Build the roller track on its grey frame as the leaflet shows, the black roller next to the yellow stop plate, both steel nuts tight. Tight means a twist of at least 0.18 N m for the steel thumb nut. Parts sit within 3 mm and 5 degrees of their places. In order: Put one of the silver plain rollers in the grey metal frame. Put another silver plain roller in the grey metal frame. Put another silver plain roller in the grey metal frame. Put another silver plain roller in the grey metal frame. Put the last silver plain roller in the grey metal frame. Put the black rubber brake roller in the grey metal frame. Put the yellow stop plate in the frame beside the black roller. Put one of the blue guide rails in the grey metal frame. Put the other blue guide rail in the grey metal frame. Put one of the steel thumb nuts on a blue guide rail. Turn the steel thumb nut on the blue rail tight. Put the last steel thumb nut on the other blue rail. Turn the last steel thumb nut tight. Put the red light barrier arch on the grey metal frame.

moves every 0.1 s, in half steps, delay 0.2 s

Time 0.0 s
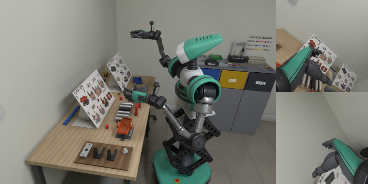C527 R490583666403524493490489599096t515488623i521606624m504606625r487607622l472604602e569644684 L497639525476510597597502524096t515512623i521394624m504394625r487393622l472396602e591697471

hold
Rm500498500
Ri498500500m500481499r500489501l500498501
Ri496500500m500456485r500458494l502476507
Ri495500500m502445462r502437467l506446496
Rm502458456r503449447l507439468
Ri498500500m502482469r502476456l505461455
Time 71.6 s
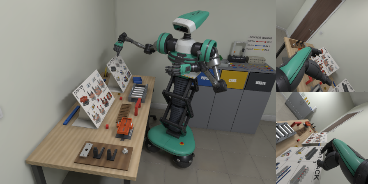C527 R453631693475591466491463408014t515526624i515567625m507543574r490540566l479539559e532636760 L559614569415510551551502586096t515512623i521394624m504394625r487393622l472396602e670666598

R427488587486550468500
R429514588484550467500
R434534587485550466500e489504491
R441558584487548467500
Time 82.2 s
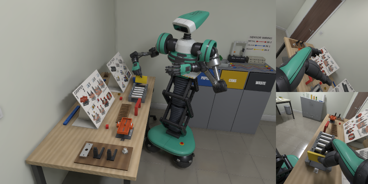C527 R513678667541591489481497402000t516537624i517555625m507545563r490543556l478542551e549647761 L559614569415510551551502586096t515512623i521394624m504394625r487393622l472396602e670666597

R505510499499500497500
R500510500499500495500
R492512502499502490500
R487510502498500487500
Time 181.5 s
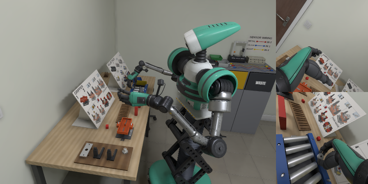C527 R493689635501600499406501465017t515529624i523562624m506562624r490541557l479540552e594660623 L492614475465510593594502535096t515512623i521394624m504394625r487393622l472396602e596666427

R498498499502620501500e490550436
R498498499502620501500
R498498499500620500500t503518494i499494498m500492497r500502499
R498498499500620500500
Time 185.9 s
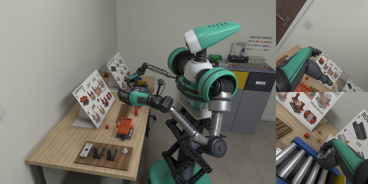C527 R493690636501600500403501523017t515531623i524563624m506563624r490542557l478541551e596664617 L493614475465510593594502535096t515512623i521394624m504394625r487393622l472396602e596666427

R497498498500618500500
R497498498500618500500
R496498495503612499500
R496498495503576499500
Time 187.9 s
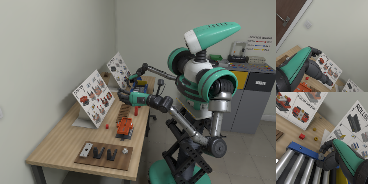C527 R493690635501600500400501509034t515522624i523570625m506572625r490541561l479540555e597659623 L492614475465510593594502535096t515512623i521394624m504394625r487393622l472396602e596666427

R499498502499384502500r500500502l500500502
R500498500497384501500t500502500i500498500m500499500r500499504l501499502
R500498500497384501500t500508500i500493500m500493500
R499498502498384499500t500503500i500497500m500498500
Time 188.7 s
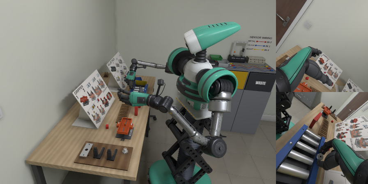C527 R492690635499600500494500400026t515527624i523567625m506568625r490540566l479539559e568640640 L492614475465510593594502535096t515512623i521394624m504394625r487393622l472396602e596666427

R502498497500538500500t500516495i499493498m500494498r500500497l501501497
R502498497501586498500m500497500r500500497
R502498497501612498500t501516495m500497500r500500497l500500498
R501498498501618498500r500500497l500500498
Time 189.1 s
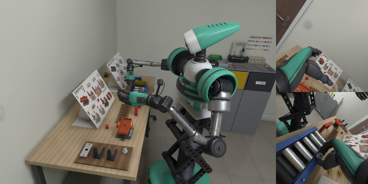C527 R492690636499600500498500400017t515530623i523564624m506562622r490540562l479539556e571642640 L492614475465510593594502535096t515512623i521394624m504394625r487393622l472396602e596666428

R501498498500620500500t504517495i499495499l500500498
R501498498500620500500r500501498l500501498
R501498498500620500500r500501498
R499498497500620500500l500501499
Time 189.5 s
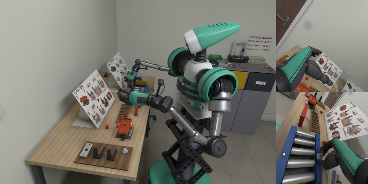C527 R493690636500600500428500431017t514530623i523563624m506562623r490540559l479540553e589652632 L492614475465510593594502535096t515512623i521394624m504394625r487393622l472396602e596666427

R499498497502620501500r499501499l500501499
R498498496502618501500
R498498496502618501500t505516495i499494498r500501499l500501499
R498498496500620500500
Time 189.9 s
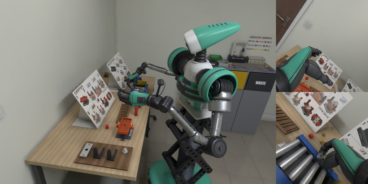C527 R493690636501600500400501504017t514531623i523564625m506562623r490541557l478541552e598659623 L493614475465510593594502535096t515512623i521394624m504394625r487393622l472396602e596666427

R497498498500620500500
R495498497502620501500m500495498r499502499
R495498497503620499500
R495498497503612499500
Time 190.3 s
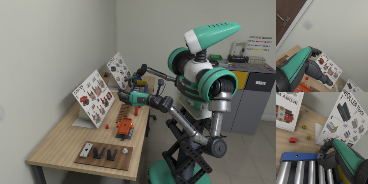C527 R493690636500600499433501574017t515531623i523564624m506563623r490542556l478542551e589669613 L493614475465510593594502535096t515512623i521394624m504394625r487393622l472396602e596666427

R497496498500576500500
R497496498
hold
R498498499502502501500
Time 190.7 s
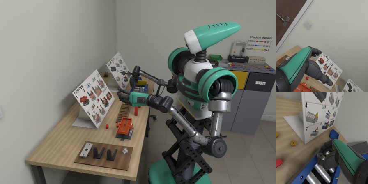C527 R493690635500600499489501599017t515532623i523565624m506563623r490543556l478542551e575673607 L492614475465510593594502535096t515512623i521394624m504394625r487393622l472396602e596666427

hold
hold
R496498500500500500500t503507498i500496499m500497499
R496498500499490502500t500499500i500499500m500499500
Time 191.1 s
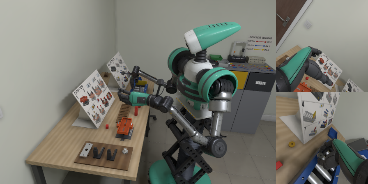C527 R493690635500600500489500599017t515532623i523565625m506563623r490543556l478542551e575673607 L493614475465510593594502535096t515512623i521394624m504394625r487393622l472396602e596666427

R497498501499456502500i500501500m500501500
R497498501499418502500t500499500i500502500m500502500e578478533
R499500502501394503500t500499500i500503500m500503500
R500498500501386503500t500498500i500503500m500503500
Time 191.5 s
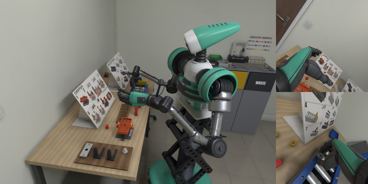C527 R493690635501600499470501595020t515530624i523566625m506564624r490543556l478542551e582671610 L492614475465510593594502535096t515512623i521394624m504394625r487393622l472396602e596666427

R502498501499386502500t500497500m500503500
R501498503499384502500t500497500i500499500m500501500
R501498505498384503500i500499500
R501498505498386503500t500497500i500501500m500501500r500499502l500499501
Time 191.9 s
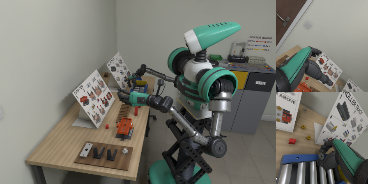C527 R492690635501600500412501547026t515527624i523569625m506568624r490543556l478542551e596662620 L493614475465510593594502535096t515512623i521394624m504394625r487393622l472396602e597666428

R501498503496386502500m500502501r500498506l501498505e483454553
R499500502497384501500t500497500m501503501r500498504l500498504
R499500502497384501500t500498501i501502501r500499507l501498504
R499498502499384502500t500501501i501500501m500499501r500499506l501499505
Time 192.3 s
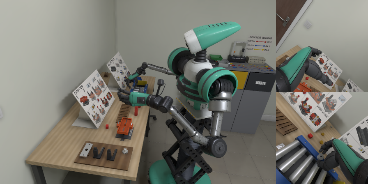C527 R493690635501600500405501469030t515524624i523570625m506569624r490541559l478540554e594652631 L493614475465510593594502535096t515512623i521394624m504394625r487393622l472396602e597666428

R500498500497384501500t500508501i500493501m500492501
R500498500498384499500t500503500i500497500m500498500
R500498500498384499500t501508499i499495499m500497499r500500499l500501500
R500498500500390500500t501513496i499495498m500496498r500500497l500501498
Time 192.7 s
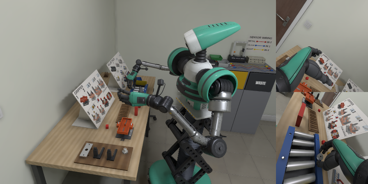C527 R492690635500600500455500410025t515526625i524567626m506566626r490540566l479539559e578644639 L492614475465510593594502535096t515512623i521394624m504394625r487393622l472396602e597666428

R502498501500428500500t501520494i499491498m500492497l501500497
R500498500498476499500t500519494i499493498r500500497l501500497
R501498498499538497500t500519494i499492498m499494498r500500497
R502498497501586498500i499492497l500500498
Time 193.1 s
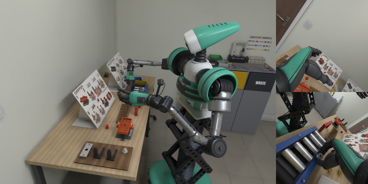C527 R492690636499600500515500401018t517530624i523564625m506563624r490540563l479539557e565636642 L492614475465510593594502535096t515512623i521394624m504394625r487393622l472396602e596666428

R501498498501612498500r500500497l500500498e598554477
R501498498500618500500i499493498m500495498l500501498
R500498500500620500500t503519494r500501497l501501498
R500498500500620500500
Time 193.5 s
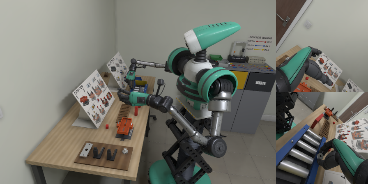C527 R492690636500600500460500408017t515530624i523562624m505562624r490540560l479539554e581645638 L493614475465510593594502535096t515512623i521394624m504394625r487393622l472396602e596666427

R500498500500620500500t504519494r500501498l500501498
R501498498500620500500
R499498497500620500500
R499498497502618501500t504518494i499492497r500501499l500501499
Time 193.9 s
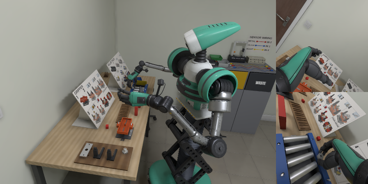C527 R493690636500600500406500465017t514530624i523563625m506562624r490541558l479541552e597652630 L492614475465510593594502535096t515512623i521394624m504394625r487393622l472396602e596666427

R498498499502618501500
R497498498502620501500
R497498498500620500500t505518495m500494498r500501499
R497496498500620500500
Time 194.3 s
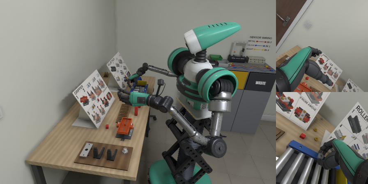C527 R493690635500600499409500542017t514531624i524563624m506563624r490542556l478542551e597661621 L493614475465510593594502535096t515512623i521394624m504394625r487393622l472396602e596666427

R497498498501620498500
R498496496503612499500t506518494i498492498
R498496496503576499500
hold
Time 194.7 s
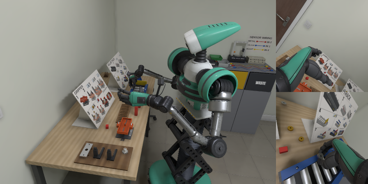C527 R493690636500600499467501594017t514531624i524563624m506563624r490543556l478542551e580670612 L493614475465510593594502535096t515512623i521394624m504394625r487393622l472396602e596666427

hold
hold
R498498499500500500500t503508498i499495499m500496499
R497498501500492500500t499500500i500499500m500500501
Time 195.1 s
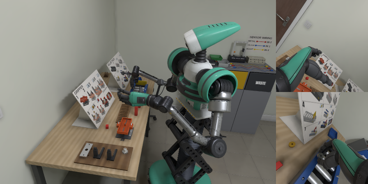C527 R493690635500600500489500599017t516532624i524564625m505563624r490543556l478542551e576671611 L493614475465510593594502535096t515512623i521394624m504394625r487393622l472396602e596666427

R497498501499458502500t499499500i500501500m500501500e543486521
R497500501499418502500t500499500i500502500m500502500
R502500501499394502500t500499500i500503500m500502499
R503498502499388502500t500498500i500503500m500502500
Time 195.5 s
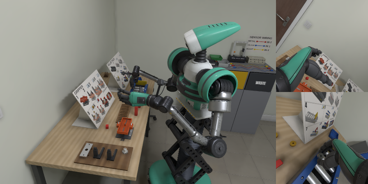C527 R492690635501600500470500595020t515530624i524565625m505565625r490543556l478542551e583669614 L492614475465510593594502535096t515512623i521394624m504394625r487393622l472396602e597666427

R502498504499386502500t499493500i500505500m500506500r500500503l500498503
R501498503499384502500m501505500r500499504l500499503
R501498503498384503500m501503500r500498507l501498506
R501498503498384503500l500500504
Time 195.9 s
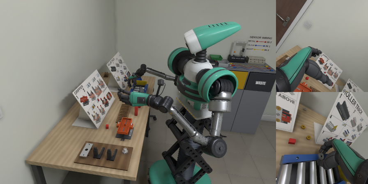C527 R493690635502600500412501547029t515525624i524569625m505570625r490542557l478541552e597659623 L493614475465510593594502535096t515512623i521394624m504394625r487393622l472396602e597666428

R500498504498386503500r500500504l500500503
R500498504499386502500r500500502l500500502
R499498502497384501500r500500502
R500500500497382501500t500503500i500498500m500498500r500499502l501499502
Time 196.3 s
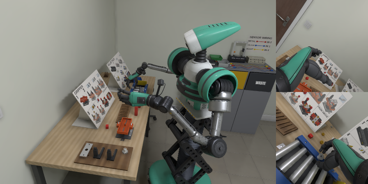C527 R493690635501600501405501470034t515522624i524571625m506571625r490541564l478540557e596649633 L493614475465510593594502535096t515512623i521394624m504394625r487393622l472396602e597666428

R500500500497384501500t500509500i500492500m500493500
R500500500498384499500t500503500i500497500m500498500
R500498500498384499500t501506499i500497500m500498500r500500499
R500498500498390499500t501512496i499497498m500497498r500500497l500500498
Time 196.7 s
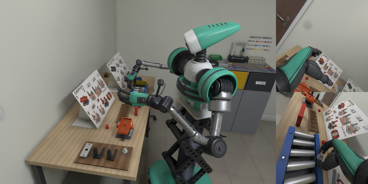C527 R492690635500600500455500411026t515526625i524567625m506567625r490540566l479539559e579641640 L492614475465510593594502535096t515512623i521394624m504394625r487393622l472396602e597666428

R499498502498428499500t501520494i499493498m500492497
R500496500500476500500r500500497l501500497
R501498498500538500500i499493499m500495499r500500497
R502498497501586498500t499516495i499492498m500495499l501501498
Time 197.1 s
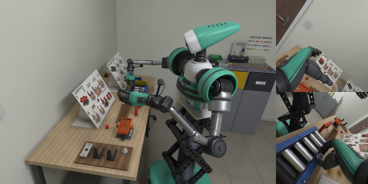C527 R492690636500600499515499401018t517530623i523564624m506563623r490540563l479539557e565634643 L492614475465510593594502535096t515512623i521394624m504394625r487393622l472396602e596666428

R501498498501612498500t500517495i499492498r500500497l500500498e598552479
R501498498501618498500l500500498
R500498500500620500500r500500497l500500498
R500498500500620500500t503518494l500501498
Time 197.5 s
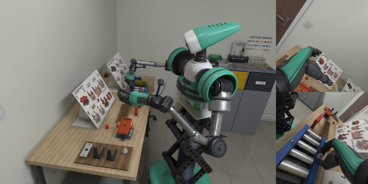C527 R493690636500600500461500408018t515530624i523563625m506562624r491540560l479540555e582643639 L493614475465510593594502535096t515512623i521394624m504394625r487393622l472396602e596666427

R500498500500620500500
R500498500500620500500t504518494r499501499l500501498
R498498499502620501500
R498498499502618501500
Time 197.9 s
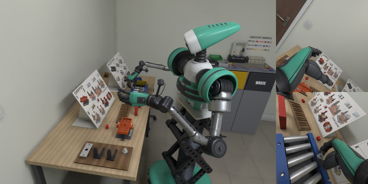C527 R493690635501600500407500465017t515530624i524563625m506563624r491540558l479540552e597649632 L492614475465510593594502535096t515512623i521394624m504394625r487393622l472396602e596666427

R498498499502618501500t504517495m499495498r500501499l500501499
R498498499500620500500
R498498499500620500500
R498496499502620501500r500502499
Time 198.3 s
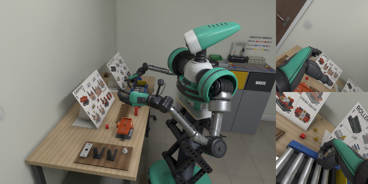C527 R493690635500600500409501542017t515531624i524563625m506563624r490541557l478542551e598658624 L493614475465510593594502535096t515512623i521394624m504394625r487393622l472396602e596666427

R497498498503620499500
R497496498501614498500
R497496498500576500500
R498496499500534500500
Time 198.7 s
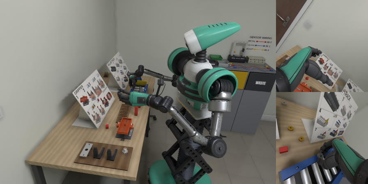C527 R493690635500600500467500594017t516531624i524563625m505563624r490543556l478542551e581668616 L493614475465510593594502535096t515512623i521394624m504394625r487393622l472396602e596666427

Rt505516495i498491497m501494498
hold
R498496499502502501500
hold
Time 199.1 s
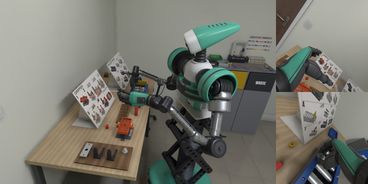C527 R493690636500600499489501599017t516531624i523564625m506564624r490543556l478542551e576669615 L492614475465510593594502535096t515512623i521394624m504394625r487393622l472396602e596666427

hold
R498498499499500502500t502508498i499495499m500497499
R498498499499490502500t500499500i500499500m500499500
R498498499499456502500i500501500m500501500e543484521
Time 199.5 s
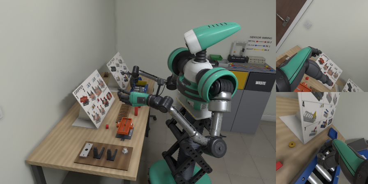C527 R493690636501600500489500599017t516531624i523564625m506564624r490543556l478542551e577669615 L492614475465510593594502535096t515512623i521394624m504394625r487393622l472396602e596666427

R499498502499418502500t500499500i500502500m500502500
R500500500499394502500t500498500i500502500m500502500
R502498501499388502500t500497500i500503500m500502500
R501498503501386503500t499493500i500504500m500505500r500498504l500499503
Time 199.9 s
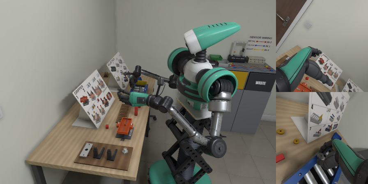C527 R492690635501600499453501588021t516529624i523566625m506566624r490543556l478542551e589664620 L492614475465510593594502535096t515512623i521394624m504394625r487393622l472396602e596666427

R501498503501384503500i500504500m500505501
R501498503499384502500m500503501r500498507l501498506
R501498505498384503500l500499503
R500498504496386502500r500499504
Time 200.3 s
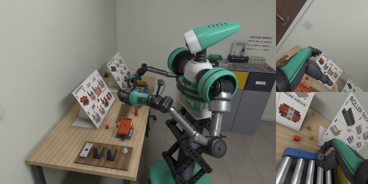C527 R492690635501600501404501528032t515523624i523570625m506571625r490541559l478541553e600653628 L492614475465510593594502535096t515512623i521394624m504394625r487393622l472396602e596666427

R500500504497386501500r500500502l500500502
R499498502497384501500r500500502
R499498502497384501500t500502500i500498500m500497500r500500502l501499503
R500498500497384501500t500508500i500492500m500492500
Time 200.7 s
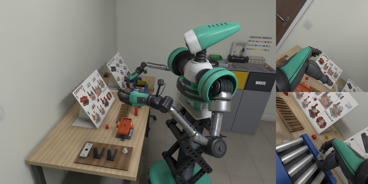C527 R493690635501600501413501451034t515522624i523571625m506571625r490540564l478540557e592644637 L492614475465510593594502535096t515512623i521394624m504394625r487393622l472396602e596666427

R500500500497382501500t500503500i500497500m500498500
R500500500498382499500t500506499i500498499m500498499r500500499
R500498500500390500500t501512497i500496499m500495498r500500497l500501498
R500496500500428500500t501520495i499491498m500491497l501500497
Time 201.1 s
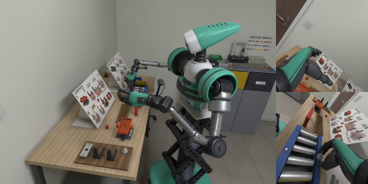C527 R492690635499600500474500403025t516526624i523566625m506566625r490540566l479539559e573637642 L492614475465510593594502535096t515512623i521394624m504394625r487393622l472396602e596666427

R502498501500476500500r500500497l501500497
R503498499499538497500t500518495i499492498m500495498r500500497l501500498e532516498
R504498498501586498500i499491497m500494498r500500497l500500498
R503498499501614498500t501518494r500500497l500500498
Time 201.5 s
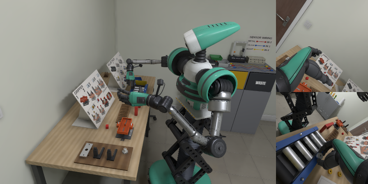C527 R492690636499600500513500401017t516530624i523564625m506561623r490540562l479539556e567633643 L492614475465510593594502535096t515512623i521394624m504394625r487393622l472396602e596666427

R503498499501620498500i499492498r500500497l500500498
R503498499498620499500t504519494i499493498l500501498e602538470
R501498498500618500500
R501500498500618500500r499501498l500501498
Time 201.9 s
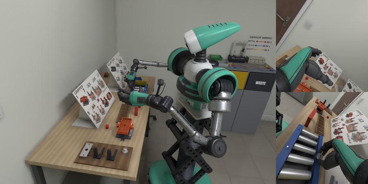C527 R492690636500600500443500418017t514530624i524562625m506561624r491540559l479539554e587643639 L493614475465510593594502535096t515512623i521394624m504394625r487393622l472396602e596666427

R501498498500618500500
R501498498500620500500e544532461
R499498497502620501500t505518494r500502499l500501499
R499498497502620501500
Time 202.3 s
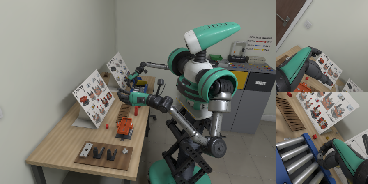C527 R493690636501600500401501483017t514530624i524563625m506561624r490541557l479541552e600647633 L493614475465510593594502535096t515512623i521394624m504394625r487393622l472396602e596666427

R498498496502620501500
R498498496500620500500
R498498496500620500500
R495498497502620501500
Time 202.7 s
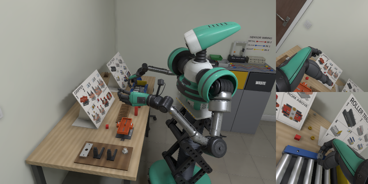C527 R493690636501600500420501559017t515530624i524563625m506561624r490542556l478542551e595658625 L493614475465510593594502535096t515512623i521394624m504394625r487393622l472396602e596666427

R496498495503612499500e396538471
R495496497503574499500
R497496498500534500500
Rt506517494i498490497r500501500
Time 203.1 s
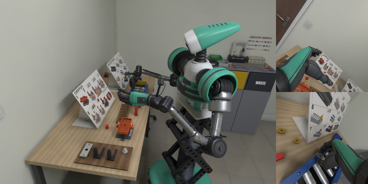C527 R493690636500600500483500599017t515531624i524564625m506562624r490542556l478542551e578666620 L493614475465510593594502535096t515512623i521394624m504394625r487393622l472396602e596666427

hold
hold
R494498499502500501500t502509498i499495499m500496499
R494498499502490501500t499500500i501500500m500501500r500499500
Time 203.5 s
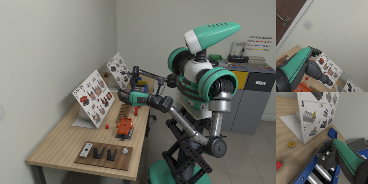C527 R493690636500600500489500599017t516531624i523564625m506562624r490543556l478542551e577666619 L493614475465510593594502535096t515512623i521394624m504394625r487393622l472396602e596666427

R496498500499456502500t499499500i501501500
R497498501499418502500t500499500i500502500m500502500
R499498502499394502500t501498500i500502500m500501500e595458531
R502498501499386502500t500498500i500503500m500502500
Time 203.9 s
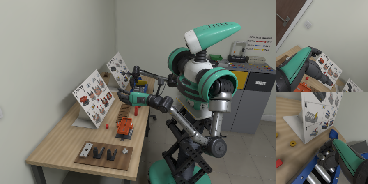C527 R492690635501600500470501595020t515529624i524565625m506564624r490542556l478542551e585663622 L492614475465510593594502535096t515512623i521394624m504394625r487393622l472396602e596666427

R502498501499386502500t500494500i500504500m500506500r500500503l500499503
R501498503499386502500i500504500r500499504
R501500503499384502500r500497505l501498506
R500500504499384502500r500499506l500499504
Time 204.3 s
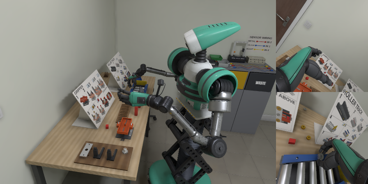C527 R492690635501600500412501547029t515525624i524569625m506568625r490542558l478541552e599653628 L493614475465510593594502535096t515512623i521394624m504394625r487393622l472396602e596666427

R500500504498384503500l500500503
R500498504498384503500r500501503l500500502
R499498502497384501500r500500502
R500498500498384499500t500502500i500498500m501499500l501499502
